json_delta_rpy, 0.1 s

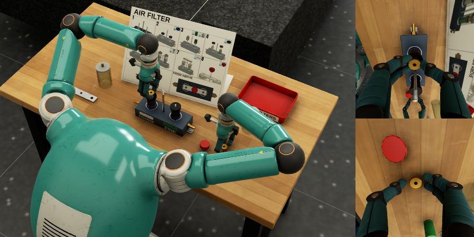R 383 -253 857, 0 0 -100, 100 0 0, 35, tips 0 -26 146, 12 25 147, -12 27 147. L 396 60 964, 0 -1 -100, 100 -9 0, 14, tips 0 18 144, 12 -13 146, -12 -14 145. Base. Camera -653 -660 2337, 55 32 -77, 50 -86 0

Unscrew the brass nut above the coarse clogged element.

{"right": {"position": {"x": 0.1, "y": -0.1, "z": 7.2}, "grip": 0.29, "middle": {"middle_x": 0.0, "middle_y": -1.5, "middle_z": 0.6}}, "left": {"grip": 0.00}}
